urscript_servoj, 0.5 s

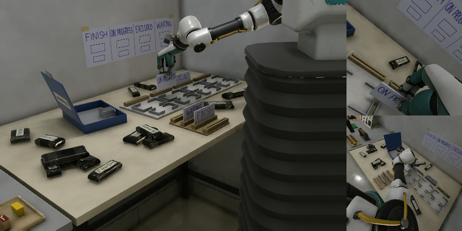R joints -23 61 102 19 -52 69, 379 -555 114, 4 -3 -100, 77 -64 5, 0, tips 15 41 124, 23 54 125, 5 54 125, -10 43 56, -22 42 51. Torso joints 436. Base. Camera 293 804 476, 4 -93 -37, -100 -3 -3
servoj([-0.3948, 1.0709, 1.7727, 0.3249, -0.9107, 1.2067])
rq_move(255)
set_thumb([0.015, 0.041, 0.124])
set_index([0.023, 0.054, 0.125])
set_middle([0.005, 0.054, 0.125])
set_ring([-0.010, 0.043, 0.056])
set_little([-0.022, 0.042, 0.051])
set_torso([0.436])
set_base([0.000, 0.000, 0.0000])

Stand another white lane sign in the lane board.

servoj([-0.1236, 0.9738, 1.4347, 0.4558, -0.8023, 0.8473])
rq_move(254)
set_thumb([0.017, 0.059, 0.117])
set_index([0.022, 0.045, 0.121])
set_middle([0.005, 0.044, 0.120])
set_ring([-0.011, 0.042, 0.057])
set_little([-0.021, 0.041, 0.052])
set_base([0.000, 0.000, 0.0004])
